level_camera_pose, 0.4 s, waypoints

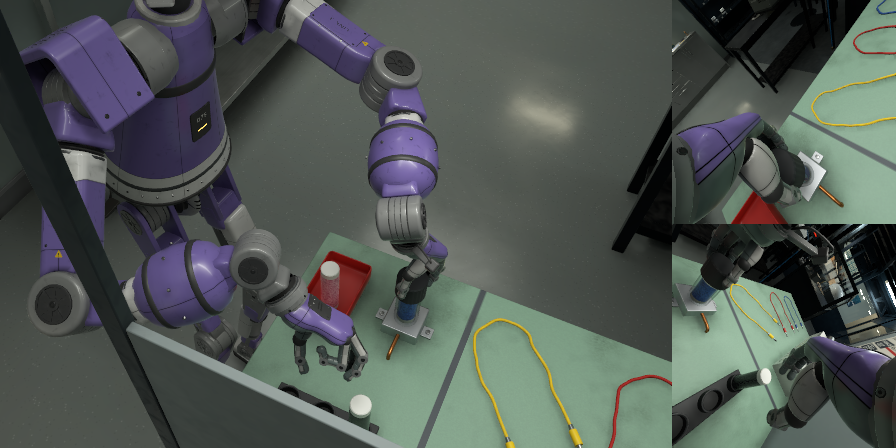R -2 923 471, -3 91 -40, 100 -1 -8, 53, tips 15 12 124, 24 81 126, 6 81 125, -10 40 66. L 160 991 672, -20 97 -17, -73 -26 -63, 55, tips 14 -11 125, 21 -80 126, 4 -82 126, -13 -79 122. Base. Camera 1137, 1 77 64, 100 -1 0
R499731368497591460600499492053t500500500i500500500m500500500r500500500 L540748418480597483427474437055t500500500i500500500m500500500r500500500 B500500500

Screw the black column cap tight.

R499731368497591460600500493054 L540748418480597483426474438036t503467493i499515497m500510496
